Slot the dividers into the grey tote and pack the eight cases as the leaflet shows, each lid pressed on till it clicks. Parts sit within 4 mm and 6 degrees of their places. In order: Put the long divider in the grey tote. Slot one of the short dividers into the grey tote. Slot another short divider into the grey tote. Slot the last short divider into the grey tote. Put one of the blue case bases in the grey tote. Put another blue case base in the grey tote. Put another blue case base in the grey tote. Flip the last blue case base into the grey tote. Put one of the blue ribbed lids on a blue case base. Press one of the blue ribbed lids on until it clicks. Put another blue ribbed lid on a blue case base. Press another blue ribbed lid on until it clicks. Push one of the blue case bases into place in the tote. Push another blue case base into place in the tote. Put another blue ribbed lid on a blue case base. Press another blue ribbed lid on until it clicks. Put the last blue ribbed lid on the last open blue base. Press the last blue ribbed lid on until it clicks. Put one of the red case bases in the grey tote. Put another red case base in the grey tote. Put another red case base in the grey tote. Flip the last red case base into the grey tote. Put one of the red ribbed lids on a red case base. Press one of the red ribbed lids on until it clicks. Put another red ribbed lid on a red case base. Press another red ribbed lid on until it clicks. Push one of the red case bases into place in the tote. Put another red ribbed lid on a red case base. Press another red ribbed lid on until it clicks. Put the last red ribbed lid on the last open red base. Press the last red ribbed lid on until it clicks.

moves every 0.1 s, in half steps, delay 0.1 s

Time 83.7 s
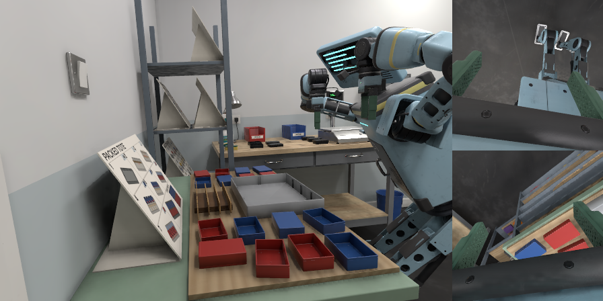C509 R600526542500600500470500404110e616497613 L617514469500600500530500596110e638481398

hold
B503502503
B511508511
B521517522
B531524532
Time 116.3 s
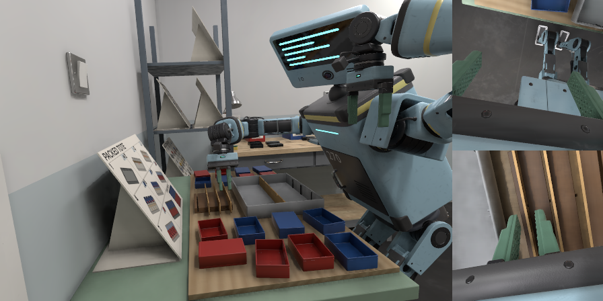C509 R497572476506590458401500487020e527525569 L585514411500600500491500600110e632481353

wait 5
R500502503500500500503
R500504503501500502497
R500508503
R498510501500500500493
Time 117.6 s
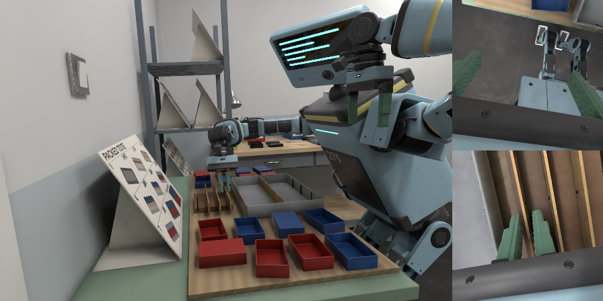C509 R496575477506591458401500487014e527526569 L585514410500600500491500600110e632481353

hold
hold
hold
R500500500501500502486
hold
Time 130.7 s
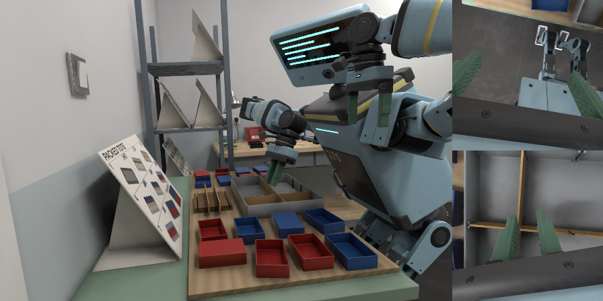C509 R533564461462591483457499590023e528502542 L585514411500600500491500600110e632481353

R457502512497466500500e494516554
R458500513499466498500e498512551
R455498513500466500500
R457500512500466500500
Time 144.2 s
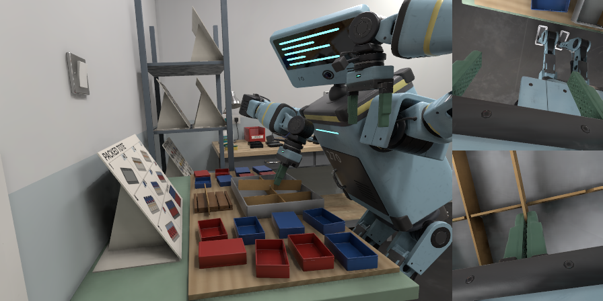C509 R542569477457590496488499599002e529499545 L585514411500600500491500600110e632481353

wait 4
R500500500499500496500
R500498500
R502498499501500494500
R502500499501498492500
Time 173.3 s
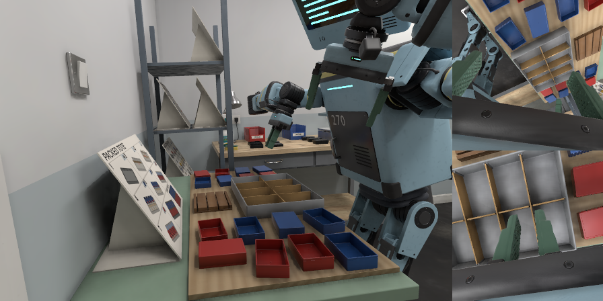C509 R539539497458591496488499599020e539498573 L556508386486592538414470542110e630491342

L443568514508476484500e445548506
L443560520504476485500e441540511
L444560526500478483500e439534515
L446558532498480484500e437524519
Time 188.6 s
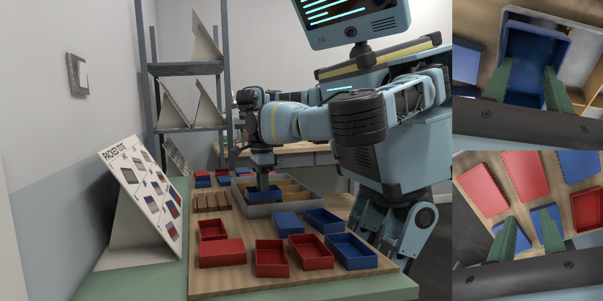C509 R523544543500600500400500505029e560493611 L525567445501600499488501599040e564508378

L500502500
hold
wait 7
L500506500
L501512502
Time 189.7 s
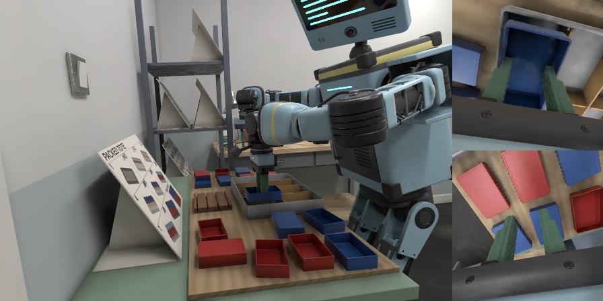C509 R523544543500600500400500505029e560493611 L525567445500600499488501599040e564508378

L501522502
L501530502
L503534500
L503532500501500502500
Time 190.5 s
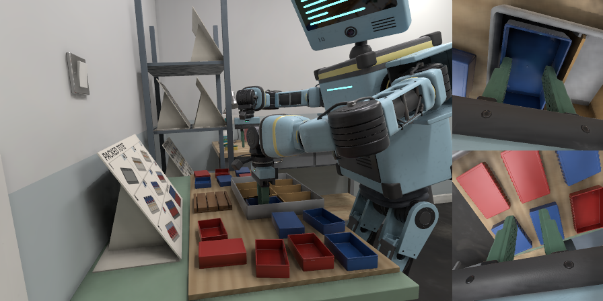C509 R523544543500600500400500505029e560493611 L526577445500600500488500599040e565513379

L500508500
hold
L500504500
R500500500
hold
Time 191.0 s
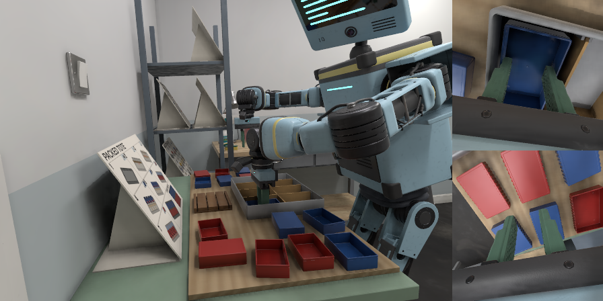C509 R523544543500600500400500505029e560493611 L525578445500600500487500599040e565513379

hold
L500504500500500500496
L500502500
hold
hold
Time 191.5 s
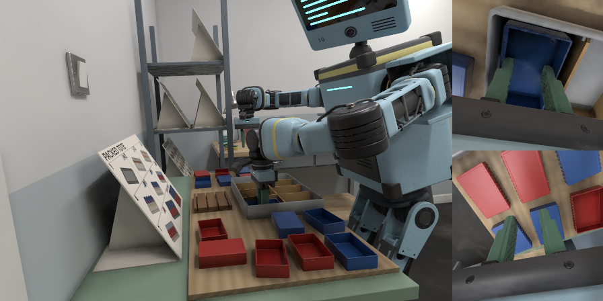C509 R523544543500600500400500505029e560493611 L525579445500600500487500599036e565514379

L500500500501500502494
hold
hold
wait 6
L500490500
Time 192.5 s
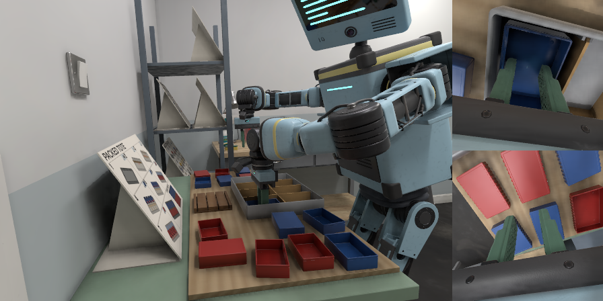C509 R523544543500600500400500505029e560493611 L525579445500600500487500599030e565514379

L500478500
L500462500
L502454499
L508452497500492500500e499472491
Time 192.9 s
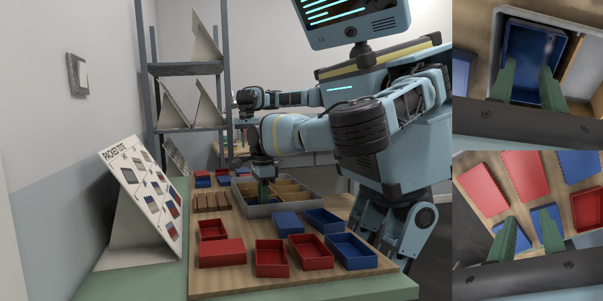C509 R523544543500600500400500505029e560493611 L525573445500600500487500599030e565510378

L516460491499482498500
L521476485499474498500
L524492482500468500500
L526500481500466500500
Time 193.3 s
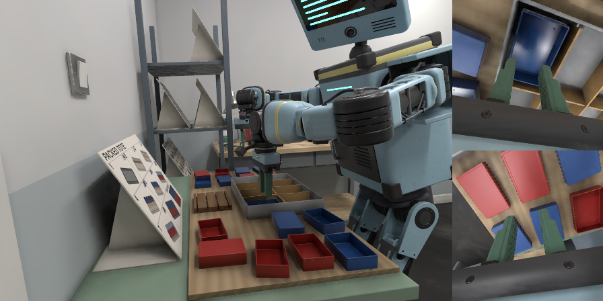C509 R523544543500600500400500505029e560493611 L528566443500600500476500597030e566507376

L526502481500466500500
L526502481500466500500
L526504481500466500500
L526504481502464499500
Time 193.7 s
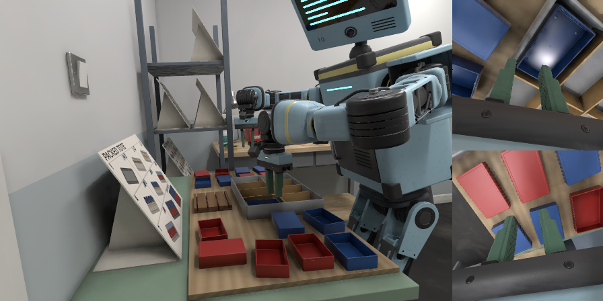C509 R523544543500600500400500505029e560493611 L534566439500600500451500587030e570508370

L527502483502464499500
L525502484500466500500
L524502482499466498500
L526502481499466498500
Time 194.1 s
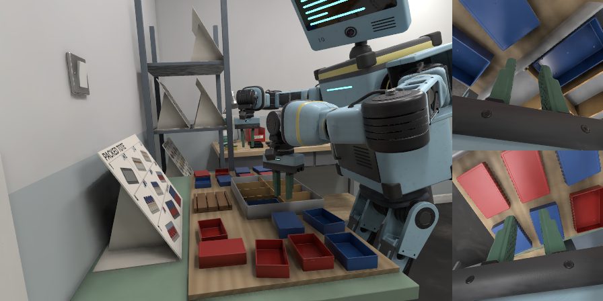C509 R523544543500600500400500505029e560493611 L540566435500600500430500571030e575509366

L526502481500466500500
L526502481500466500500
L527502483500466500500
L527502483500466500500
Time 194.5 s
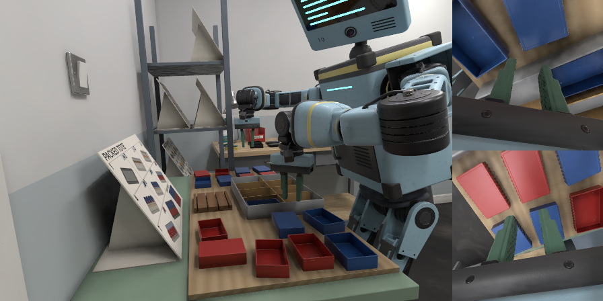C509 R523544543500600500400500505029e560493611 L545567431500600500414500551030e580509362

L526502481500466500500
L524500482500466500500
L524500482500466500500e523492484
L524502482500466500500
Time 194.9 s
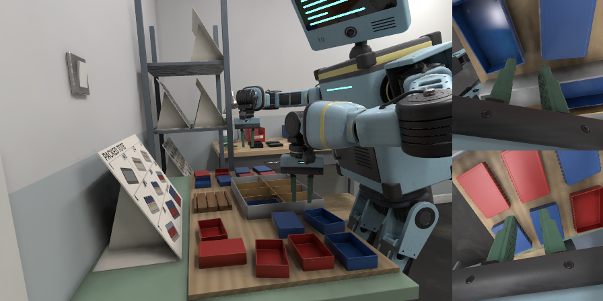C509 R523544543500600500400500505029e560493611 L551567427500600500404500526030e586509358

L524502482500466500500
L526500481499466498500
L526502481499466498500
L527508483500466500500
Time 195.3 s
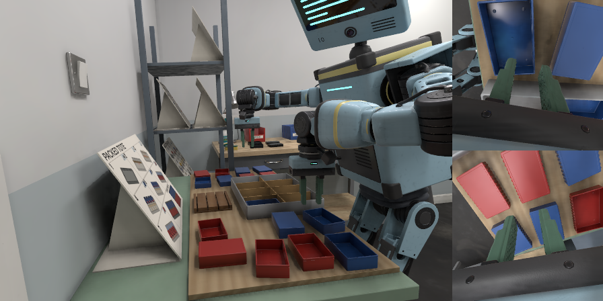C509 R523544543500600500400500505029e560494611 L557567422500600500400500497030e593508353

L524514482500468500500
L518526487500476500500
L510538493500486500500
L503540498500494500500
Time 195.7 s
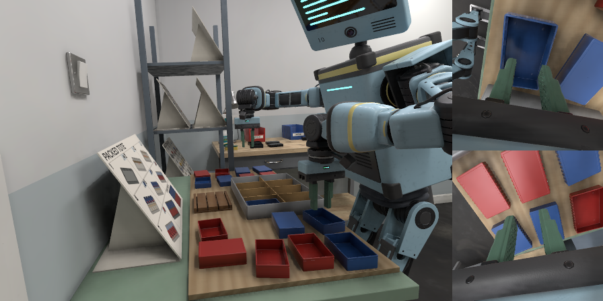C509 R523544543500600500400500505029e560494611 L562571419500600500403500478030e597509351

L502536499
L500526500
L500516500
L500508500
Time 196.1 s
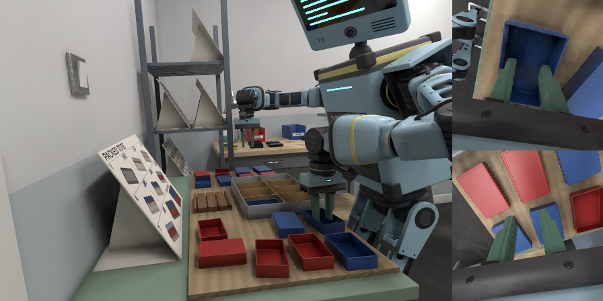C509 R523544543500600500400500505029e560494611 L562578419500600500403500475030e598512352

L500504500
hold
hold
L500500500500500500515
hold
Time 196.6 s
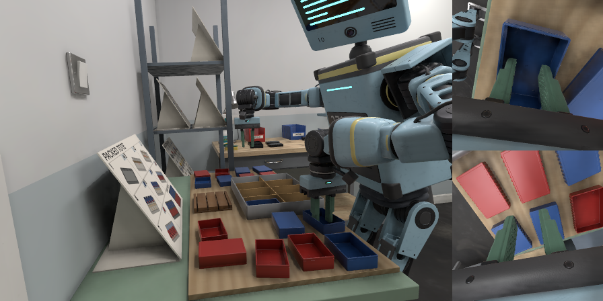C509 R523544543500600500400500505029e560494611 L562579419500600500403500475030e598513352

hold
hold
hold
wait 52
L501492502
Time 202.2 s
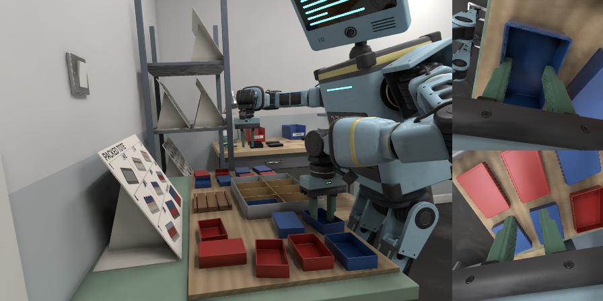C509 R523544543500600500400500505029e560494611 L562579419500600500403500475040e598513352

L503482500
L502470499
L499460498
L497454500
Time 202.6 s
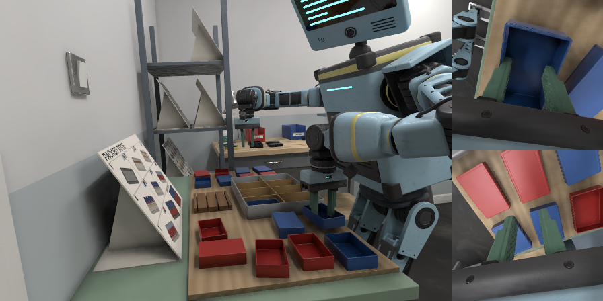C509 R523544543500600500400500505029e560494611 L562575419500600500403500475040e598511351

L500454503500502500500e494476499
L493460510500510500500
L484468519500520500500
L477484526499528498500
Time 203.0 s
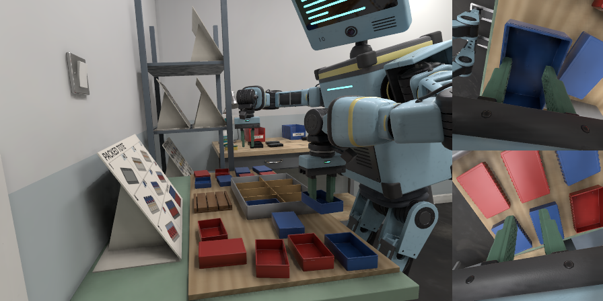C509 R523544543500600500400500505029e560493611 L561565420500600500402500480040e597507351

L474496532500532500500
L472502533500534500500
L472502533500534500500
L474502532500534500500
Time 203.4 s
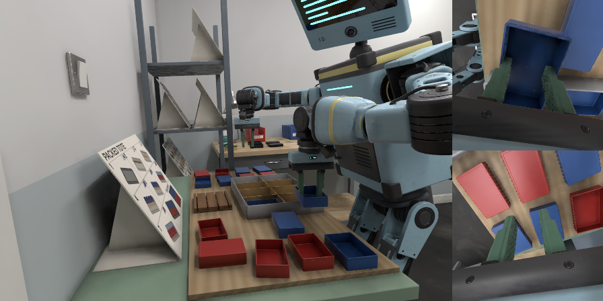C509 R523544543500600500400500505029e560493611 L555564427500600500400500505040e588508356

L474502532500534500500
L474500532500534500500
L471498531500534500500
L471498531500534500500
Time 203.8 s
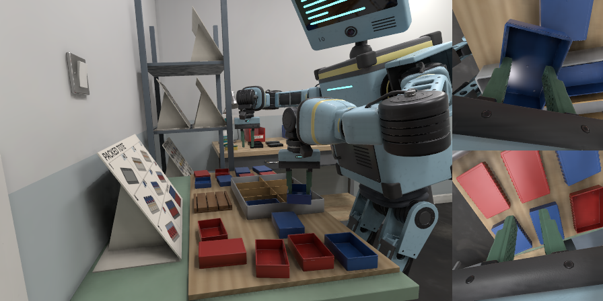C509 R523544543500600500400500505029e560493611 L550564434500600500405500530040e580509362

L472500530500532500500
L472500530501532502500
L474500532501534502500e470494527
L474500532500534500500
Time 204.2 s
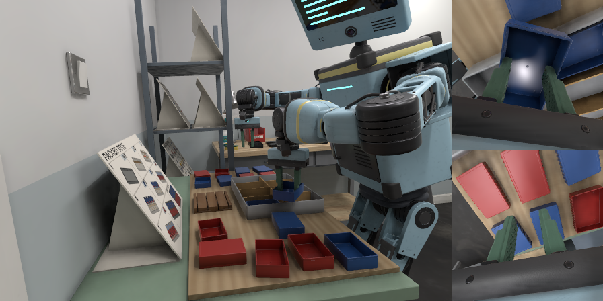C509 R523544543500600500400500505029e560493611 L543564441500600500415500553040e573510368

L474498532500534500500
L474498532500534500500
L474500532500532500500
L474500532500532500500
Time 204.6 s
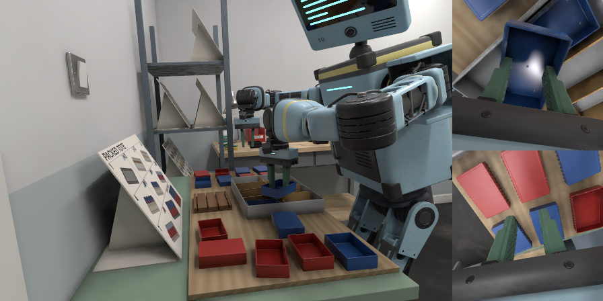C509 R523544543500600500400500505029e560493611 L538564448500600499432501573040e566509375

L474500532500534500500
L474500532501534502500
L474500532501534502500
L472500530500534500500
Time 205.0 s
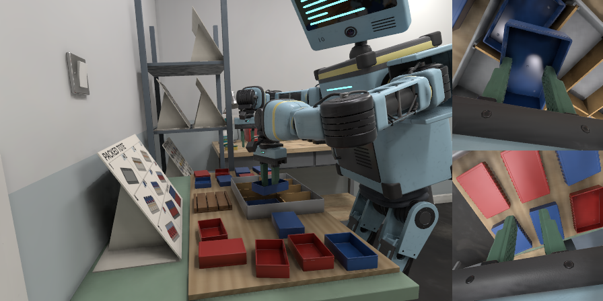C509 R523544543500600500400500505029e560493611 L532564455500600500453500588040e561509382

L472500530500532500500
L471498531500532500500
L472500530500532500500
L480514524500526500500
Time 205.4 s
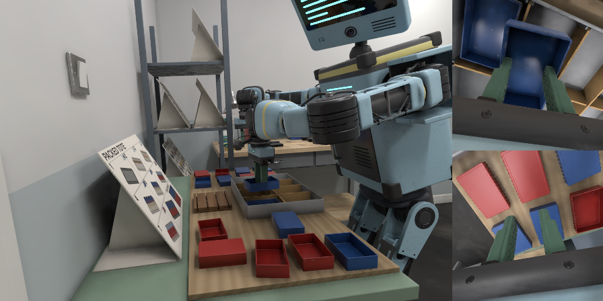C509 R523544543500600500400500505029e560493611 L526564462500600500477500597040e557508390

L487530517501516502500
L493538508501508502500
L496540501
L499538498
